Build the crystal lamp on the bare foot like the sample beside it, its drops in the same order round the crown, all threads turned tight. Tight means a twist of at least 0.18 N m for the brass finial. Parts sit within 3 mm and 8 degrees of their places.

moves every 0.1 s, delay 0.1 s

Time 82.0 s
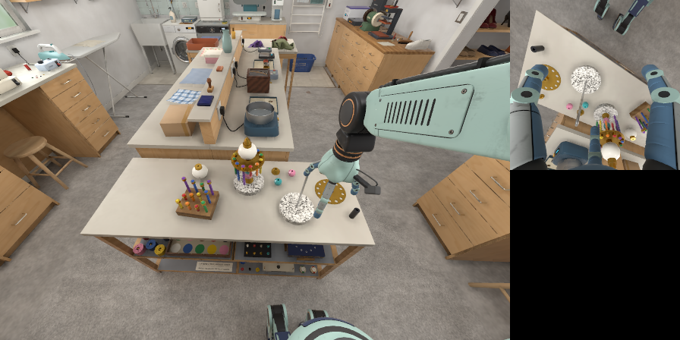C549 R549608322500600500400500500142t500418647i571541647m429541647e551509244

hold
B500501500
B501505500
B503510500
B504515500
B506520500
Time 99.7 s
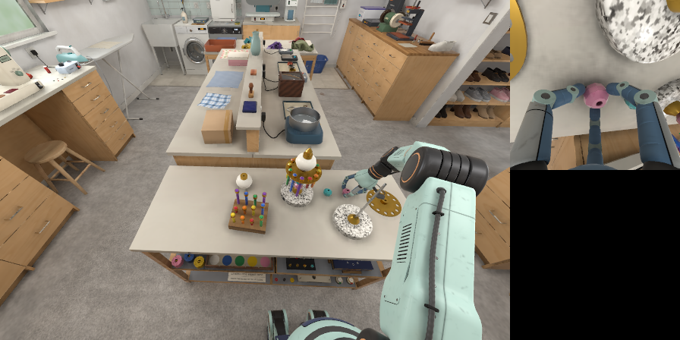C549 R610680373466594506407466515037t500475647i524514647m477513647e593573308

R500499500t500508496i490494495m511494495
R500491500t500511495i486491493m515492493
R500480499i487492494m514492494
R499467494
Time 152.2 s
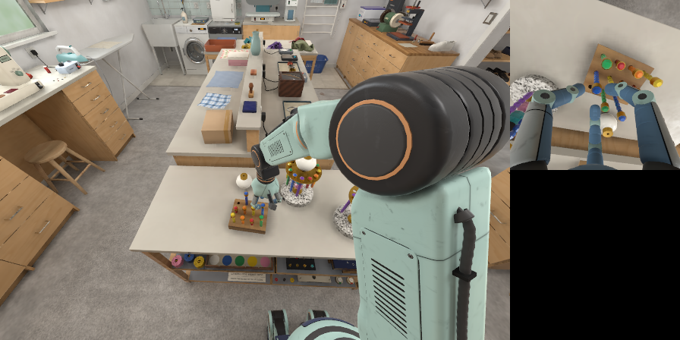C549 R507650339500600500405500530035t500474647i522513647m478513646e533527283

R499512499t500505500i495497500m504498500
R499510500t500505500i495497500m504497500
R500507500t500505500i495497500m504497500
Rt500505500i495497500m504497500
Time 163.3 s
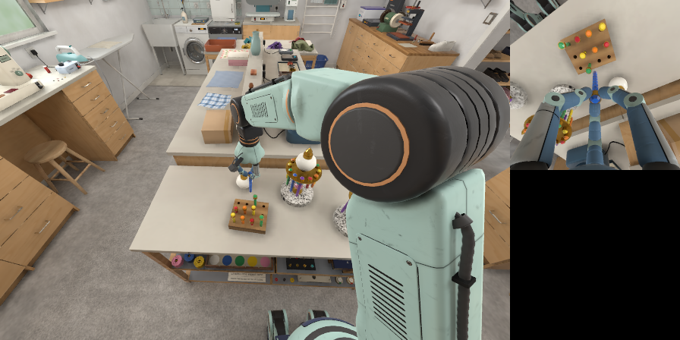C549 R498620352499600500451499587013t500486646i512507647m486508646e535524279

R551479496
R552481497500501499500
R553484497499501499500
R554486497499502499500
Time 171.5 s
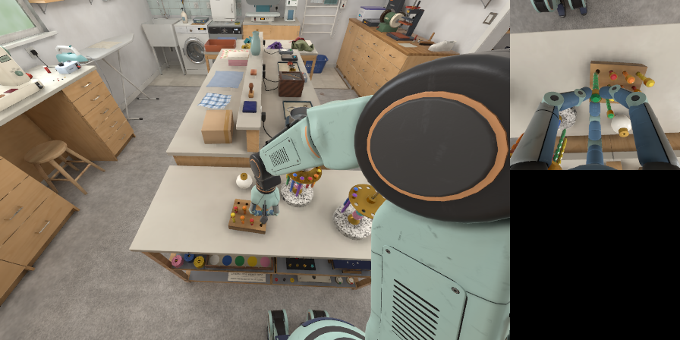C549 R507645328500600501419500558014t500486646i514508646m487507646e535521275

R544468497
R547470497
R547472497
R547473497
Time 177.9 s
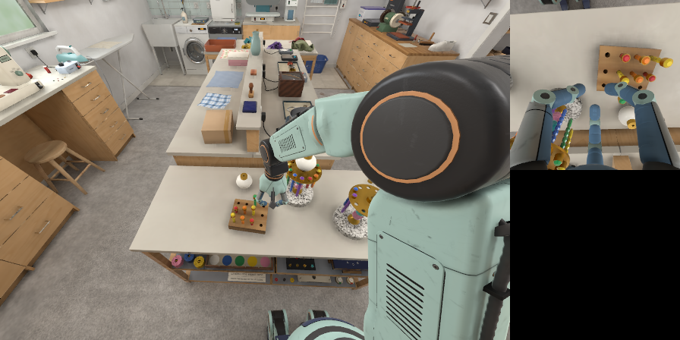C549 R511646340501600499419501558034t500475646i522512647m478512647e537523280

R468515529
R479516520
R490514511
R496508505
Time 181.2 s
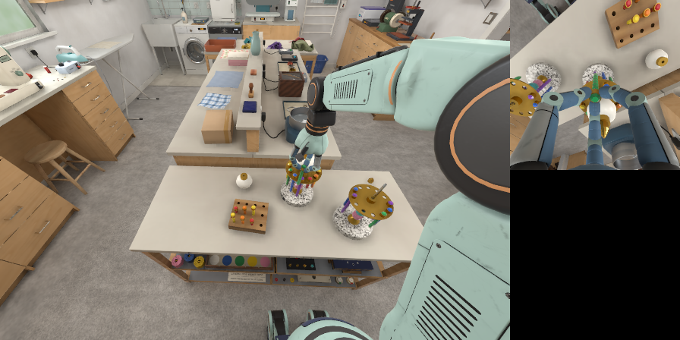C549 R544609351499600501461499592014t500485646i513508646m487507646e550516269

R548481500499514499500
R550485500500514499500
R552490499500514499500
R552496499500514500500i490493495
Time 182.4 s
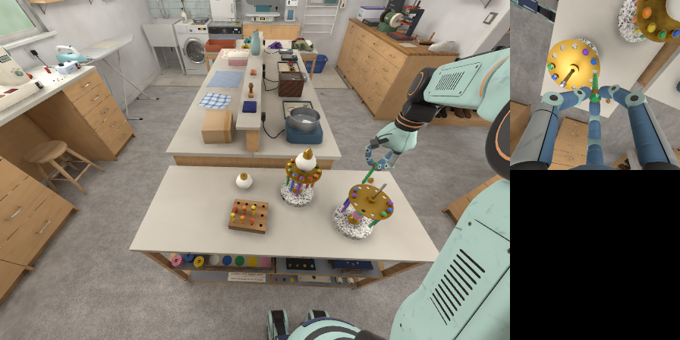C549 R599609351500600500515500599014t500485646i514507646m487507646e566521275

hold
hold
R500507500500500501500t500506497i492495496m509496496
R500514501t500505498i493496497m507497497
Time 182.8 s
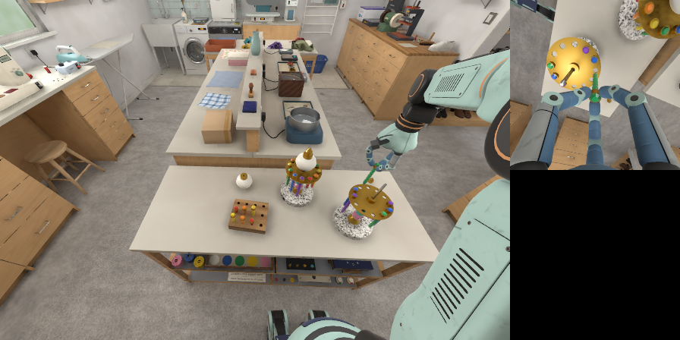C549 R600610351500600500515500599014t500485646i514507646m487507646e566521275

R500516501t500504498i494496497m506498497
R500515500i495496497
R499516500t500503499m505498498
R500519500i496497498
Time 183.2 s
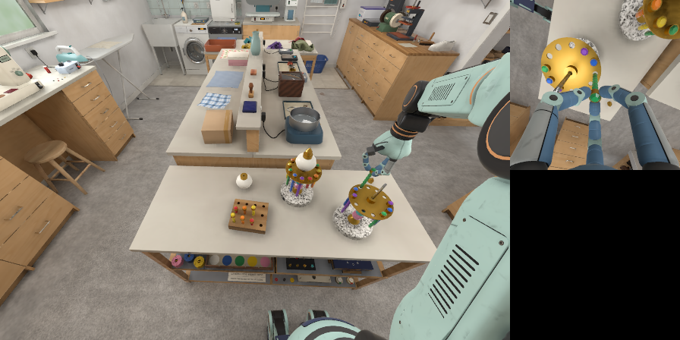C549 R600616351499600500515500599014t500485646i514508646m487507646e567522277

R500528500m504499498
R500535500i497498498
R500535500
R500531500i496498498
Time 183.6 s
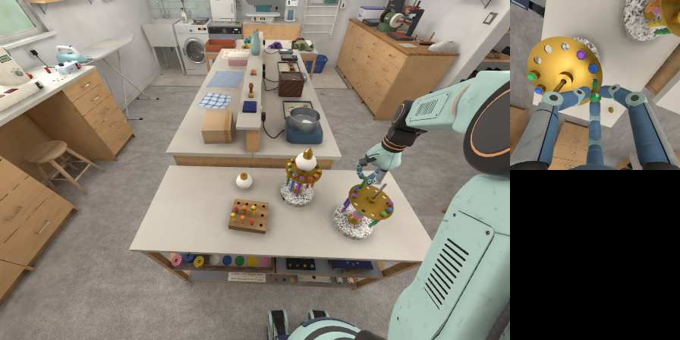C549 R600631351499600500515500599015t500485646i515508646m487508646e569526282

R500523500m503498499
R500514500500500500500
R500506499
hold
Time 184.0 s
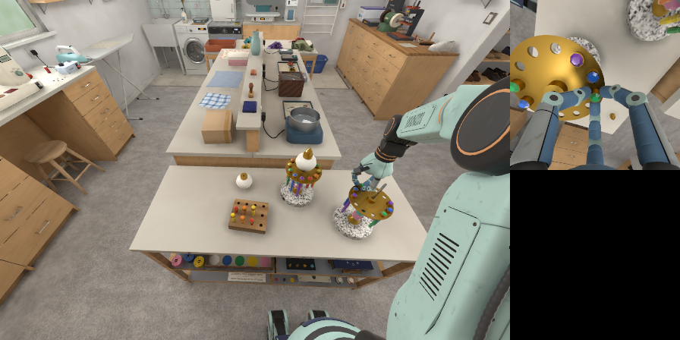C549 R600638351499600500515501599015t500485646i514508646m487507647e570528285

R500500500
hold
Rt500502499i497498499
R500495500t500501500i499499500m501500500
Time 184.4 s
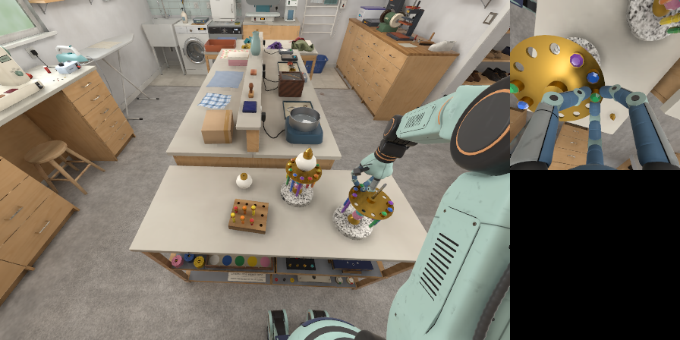C549 R600638351499600500515500599015t500485646i514508646m487507647e570528285

R499490500t500499500i501501500m499501500
R494485500500501500500t500497500i503502500m497502500
R486482499500502501500t500495500i504503500m495503500
R471484497500503500500t500491500i507504500m492505500
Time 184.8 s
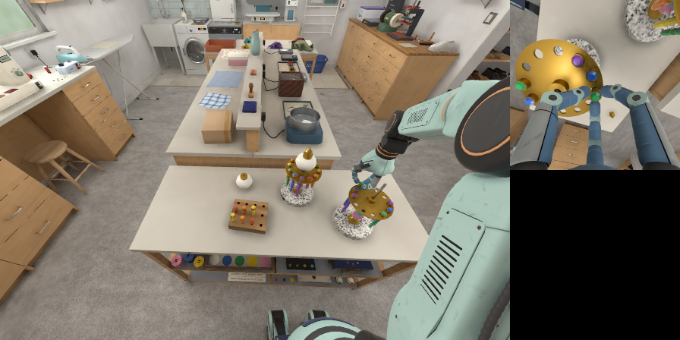C549 R598633351499600500516500599020t500483646i516509647m485509647e569527283

R457491495500505500500t500493500i505503500
R448496495500506500500m496502500
R445499495500506500500
R446501495500505500500
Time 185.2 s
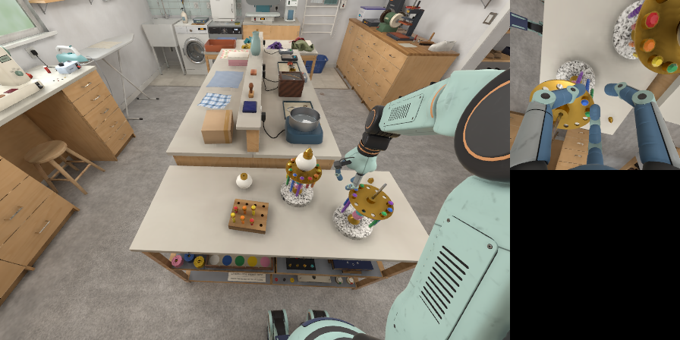C549 R579630349499600500523500597034t500475647i522513647m478513647e561522278

R446502495500505501500
R446503495500506501500
R445504495500506501500
R445505495500506501500
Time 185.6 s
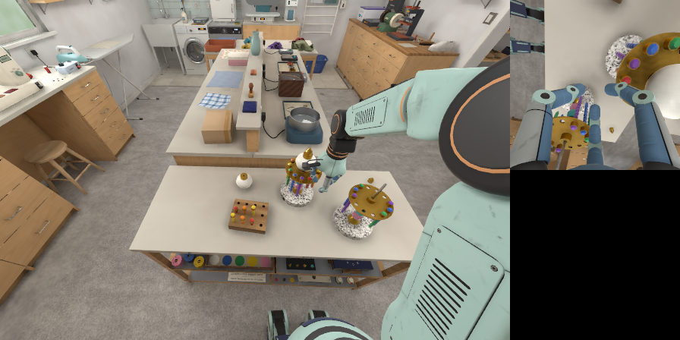C549 R552631346500600500532500595035t500475647i522513647m478513647e552519274

R446507495500506501500
R447510495500506500500
R448512495500506500500
R448515495500505501500
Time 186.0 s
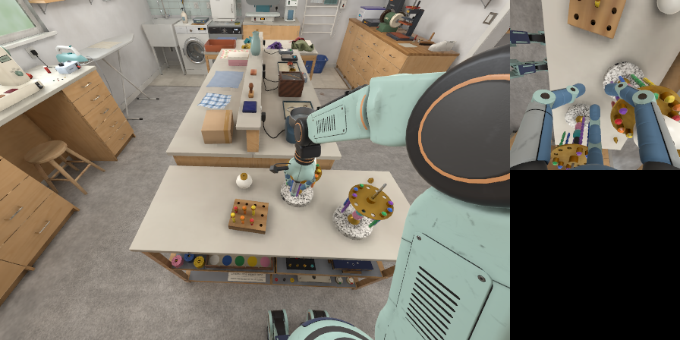C549 R532634344501600500540499592035t500475647i522513647m478513647e546519275

R449519495500505501500
R451524496500506501500
R454528496500506501500
R459531496500505501500
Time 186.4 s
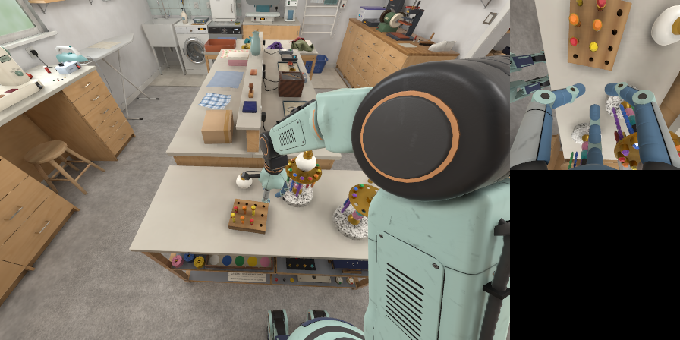C549 R508645341500600500549500587035t500475647i522513647m478513647e535525282

R465530496500505501500
R476525498500504501500
R488519499500502500500
R496510499500501500500
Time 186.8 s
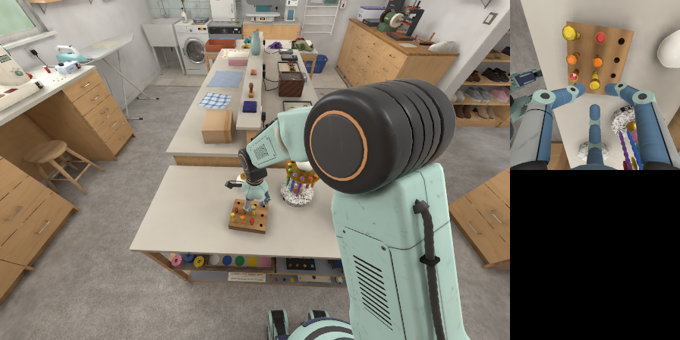C549 R497655340500600500553500585035t500475647i522513647m478513647e528531287

hold
hold
hold
R500505502t500505500i496497500m505497500
R499509502
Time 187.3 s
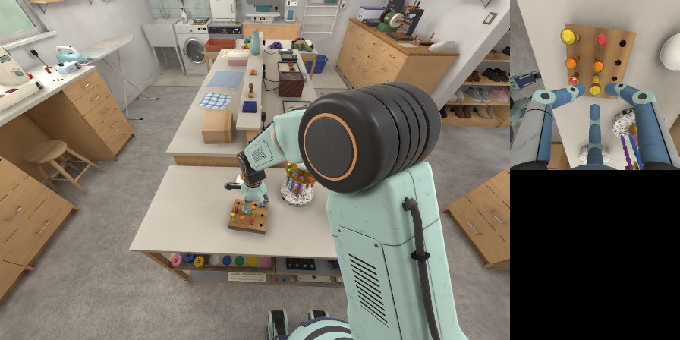C549 R497657340500600500554500584035t500475647i522513647m478513647e527532288

R499511502t500505500i496497500m505497500
R500510501t500505500i495497500m505497500
R500506500t500505500i495498500m505497500
R500503500t500505500i495498500m506497500
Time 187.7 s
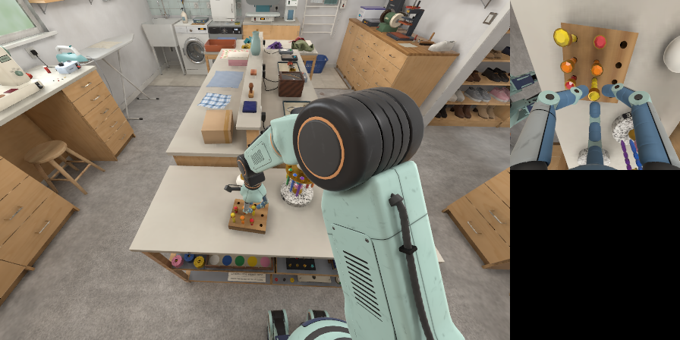C549 R496661341500600500554500584021t500482647i517509647m484509647e526535290

Rt500505500i495497500m506497499
Rt500501500i498499499m503499499
Rt500504498i494496497m506496496
R500499500t500507496i490494494m510494494
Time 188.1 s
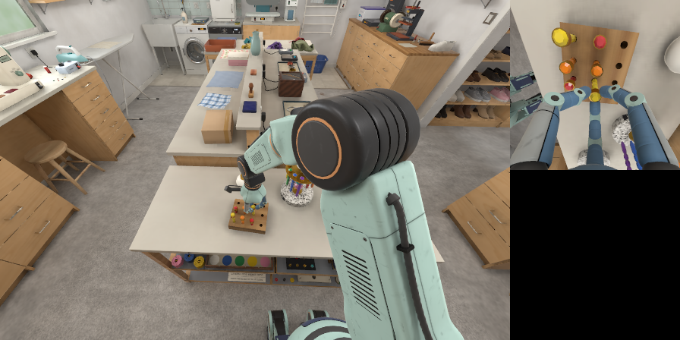C549 R496661341500600500554500584015t500484647i514508647m487508648e526535291

R500490500t500509495i488493493m512493493
R501480500i489494494
R503468500t500508496
R508460500500501500500
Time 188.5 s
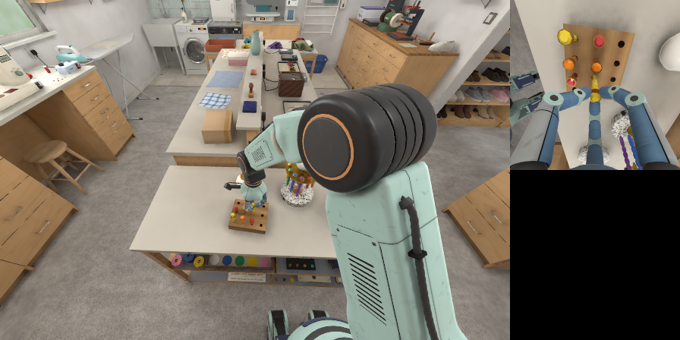C549 R497656341500600500554500584013t500485646i513508646m488507647e527532288

R519457502
R530458503500501500500
R537460503500501500500
R540462503500502500500
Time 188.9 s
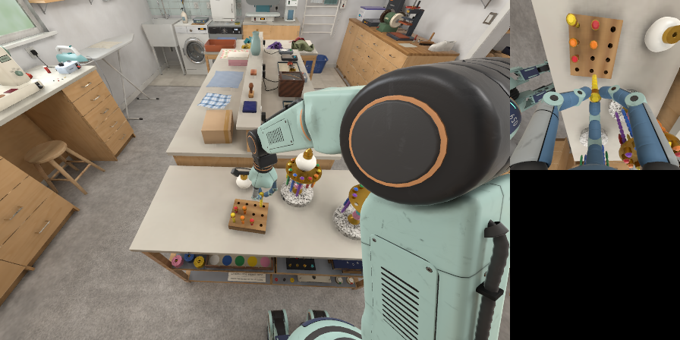C549 R508635342500600501555500584013t500485646i513508646m488507647e537522277

R542467504
R545470504499501499500
R548474504499501499500
R550477505500502499500
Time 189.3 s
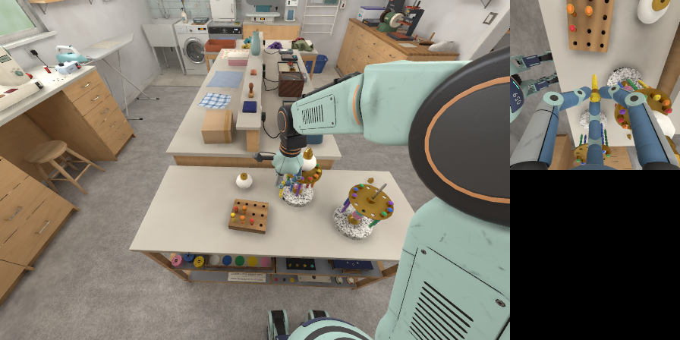C549 R525623343499600500556500583013t500485646i513508646m488507647e543518271

R550481505
R552483504500501499500
R553486504500501499500
R553489505
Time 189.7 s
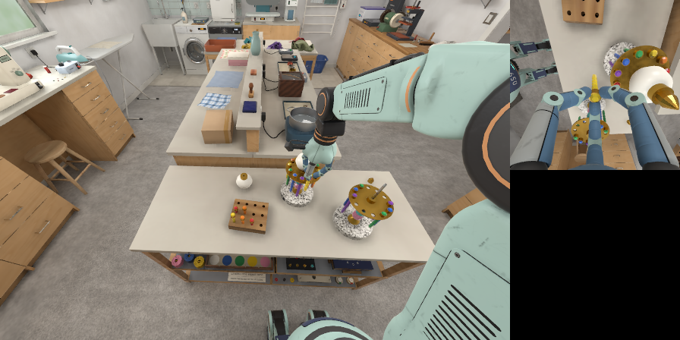C549 R550614345499600500558500581013t500485646i513508646m488507647e551515266

R554490505500502499500
R555492505
R554493505500501499500
R554494505500501499500
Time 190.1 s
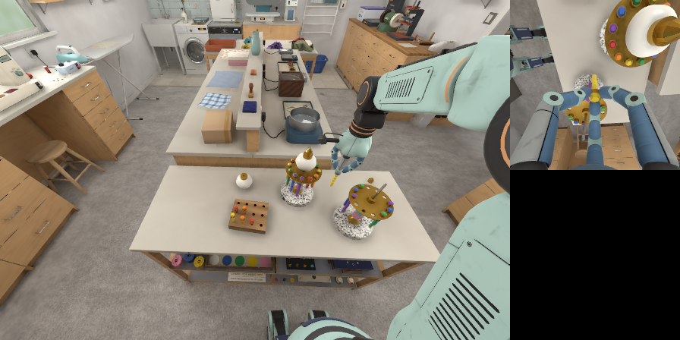C549 R574610348500600500560500580013t500485646i513508646m488507647e557516269

R555496505500502499500
R554498504
R552500504500501499500
R546503504
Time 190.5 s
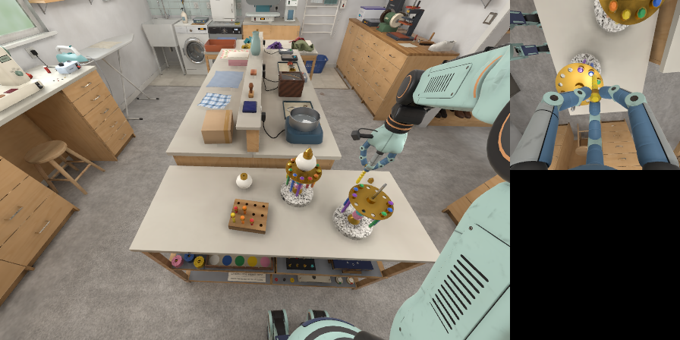C549 R597609350500600500561500579013t500485646i513508646m488507647e565520274

R533508503500501500500
R519510502
R508506501500501499500i490493494m512494494
hold
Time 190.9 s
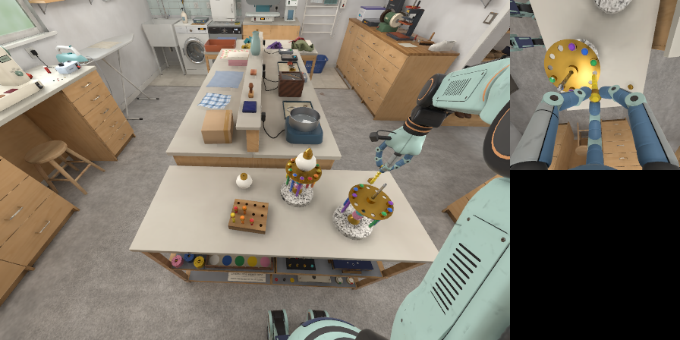C549 R607612351499600500562500578013t500485646i513508646m488507647e569523277

R499500500
hold
R500502500t500507497i491494495m510495495
R500508499501500500500t500505498i493495496m509496496
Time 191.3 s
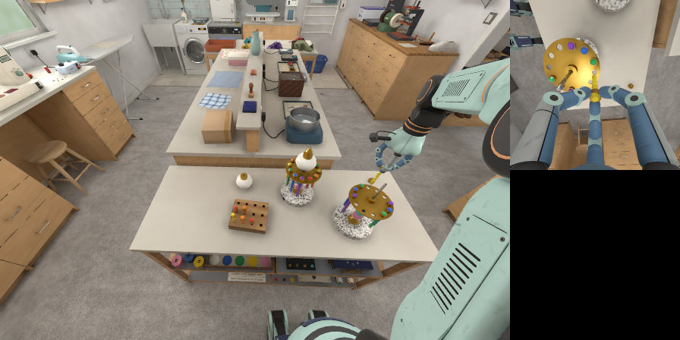C549 R607612351500600500563500578013t500485646i513507646m488507647e569523277

R500515498i494495497m507497496
R500517499501500500500t500504498i494496497m506497497
R500517500i495497497
R500521500t500504498m505497497
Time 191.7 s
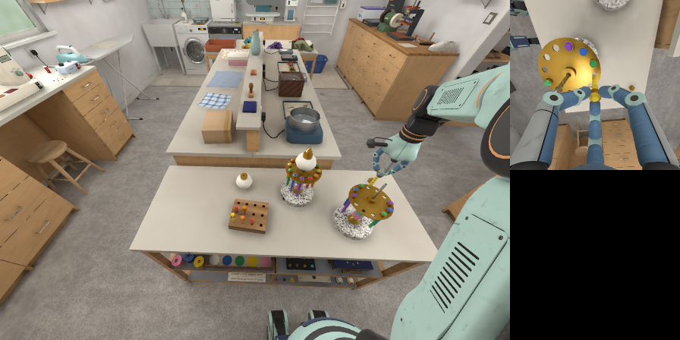C549 R607618351500600502563499578014t500485646i514507646m488507647e570523278

R499527500t500503499i495497498m505498498
R500534500
R500536499i496497498m504498498
R500529499
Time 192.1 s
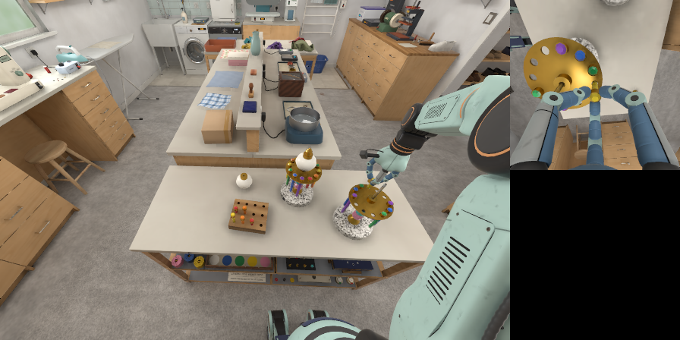C549 R607633350500600501563499578015t500484647i514508647m487507647e572527283

R500518500
R500508500
Ri496498498
hold
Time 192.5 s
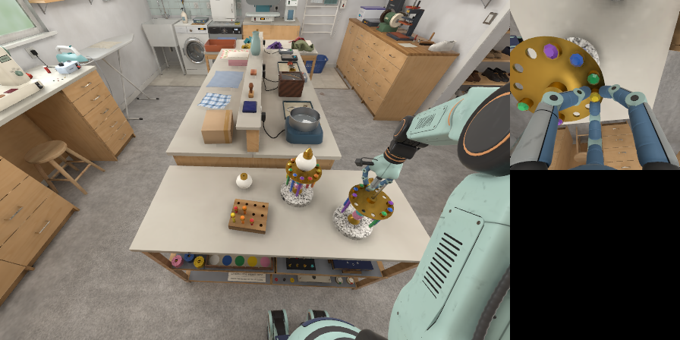C549 R607638351500600502563499578015t500484647i514508646m487507647e573529285

hold
R500496500t500502499i498499499m502499499
R499491500t500499500i500499500m501500500
R496483499500501500500t500498500i502501500m498501500
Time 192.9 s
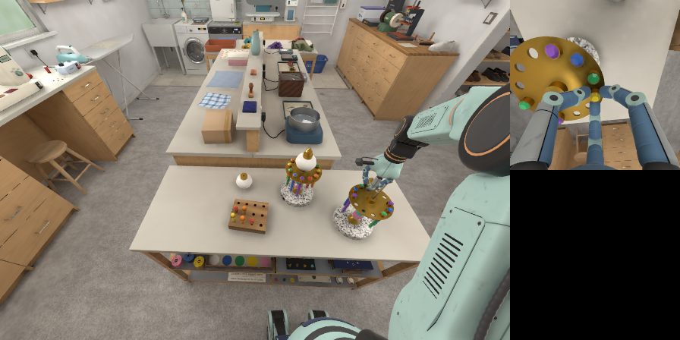C549 R607637350500600502563499578015t500484647i514508647m487507647e573528284

R490477499500503500500t500496500i504502500m496502500
R476478497500507500500t500491500i508505500m491505500
R461482495500509500500i506504500m492505500
R452487494500510500500t500495500
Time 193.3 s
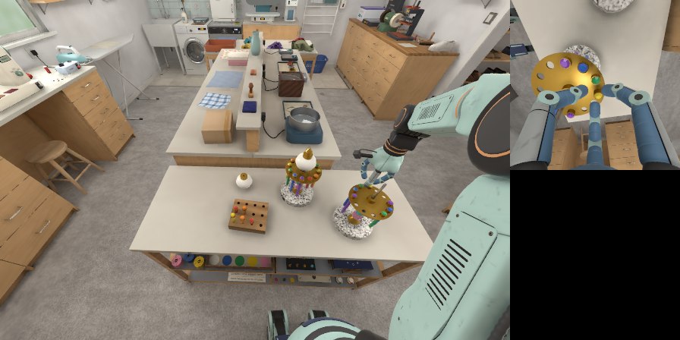C549 R597627349501600502569498572031t500476647i521511647m480511647e566523278

R450491494500511500500
R449495493499511500500
R449499493499511501500
R450503494500511501500
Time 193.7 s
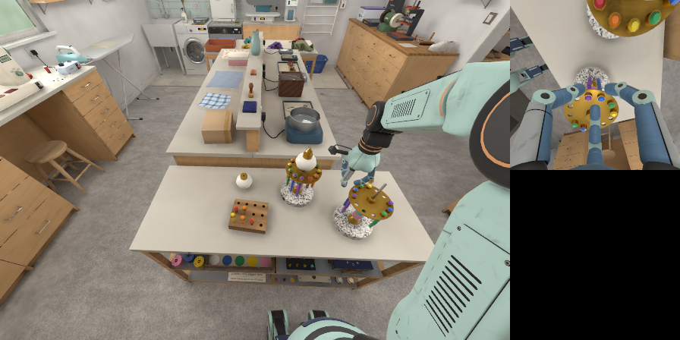C549 R578625346502600501579498562035t500474647i522512647m478513647e559519273

R449506494500511501500
R449508493500511501500
R449510493500512501500
R450511493500511501500
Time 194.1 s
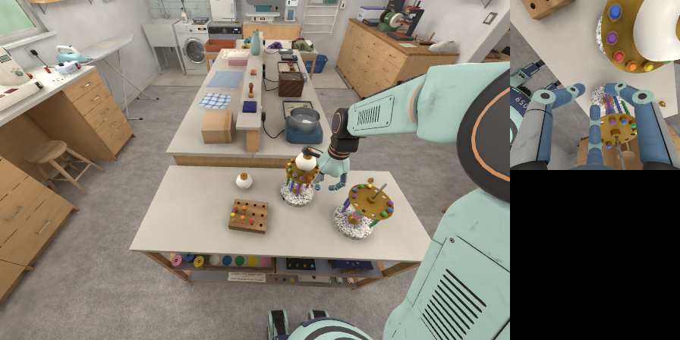C549 R553628343501600501589498545035t500474647i522512647m477513647e551517270

R451512494500511501500
R450513494500511501500
R451515493500511501500
R451515493500511501500
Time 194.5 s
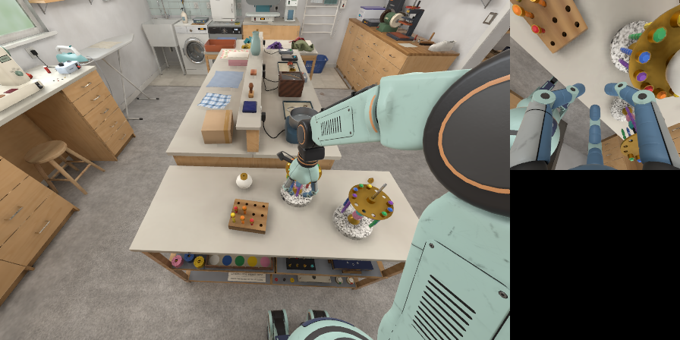C549 R534633340502600501595498532035t500474647i522512647m477513647e547518271

R451515494500511501500
R451515494500511501500
R451517493500511501500
R451517493500511501500
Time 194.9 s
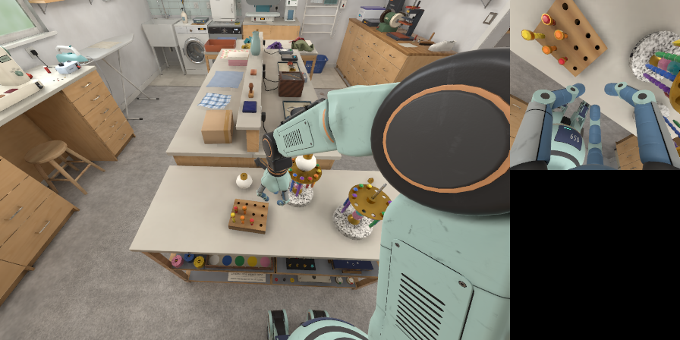C549 R512640337502600500599498516035t500474647i522512647m477513647e539521275

R451517494500512501500
R452518494500512501500
R454519494500511501500
R456520494500510501500
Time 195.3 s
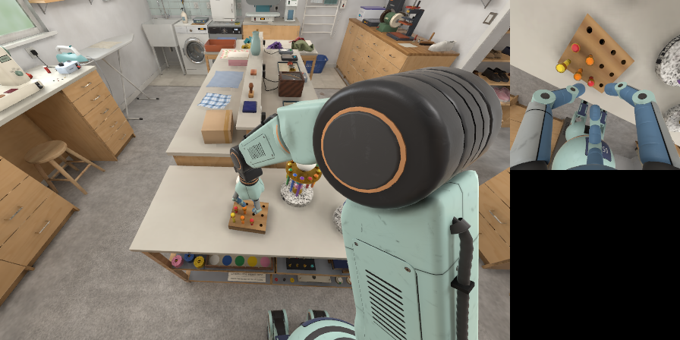C549 R489649334501600500600499496035t500474647i522512647m477513647e526528282

R461519495500509501500
R473517496500507501500
R485513498500505501500
R494507499
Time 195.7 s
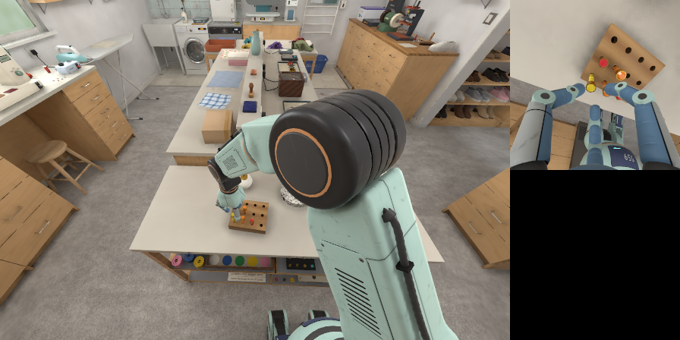C549 R477656332501600500599499485035t500474647i522512647m477513647e518534285

hold
R500500500
hold
R500501500t500505500i496498500m505497500
R500505500
R500510501t500505500i496498500m505497500
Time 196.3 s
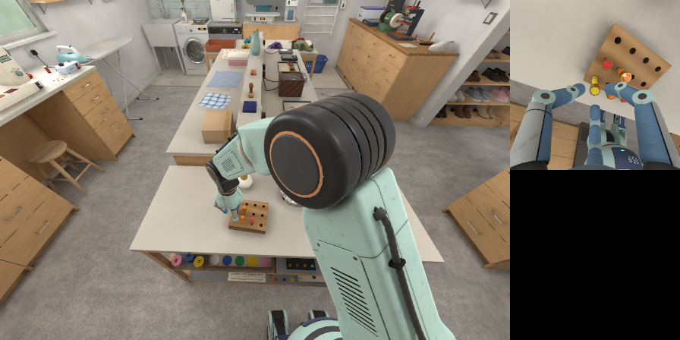C549 R476657332500600500599500485033t500475647i521512647m478513647e517534285

R500512501t500505500i495498500m505497500
R499510501t500505500i496498500m505497500
R499506500t500505500i496497500m505497500
R500503500t500505500i495497500m505497500
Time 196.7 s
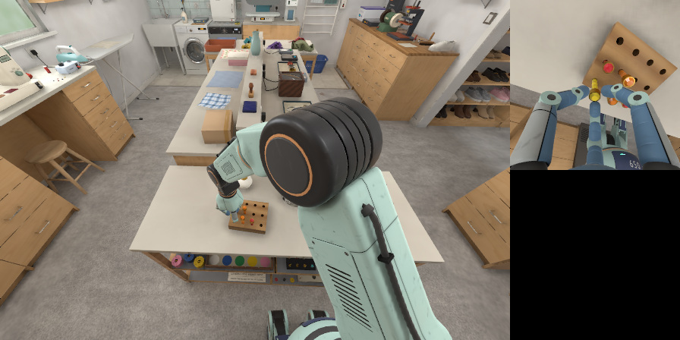C549 R476661332500600500599499485020t500482647i516510647m485509647e516536287

Rt500501500i498499500m501499500
Rt500503498i496498497m505497497
R500501500t500506496i492495495m510495494
R500500500t500509495i489493493m513493492
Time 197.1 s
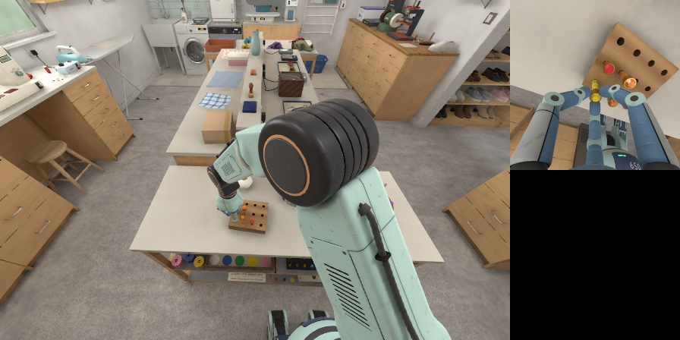C549 R476662332500600500599500485016t500484647i514508647m486508648e516537287

R500491500i489494494m511494494
R500480500
R500467500t500508497
R500458500
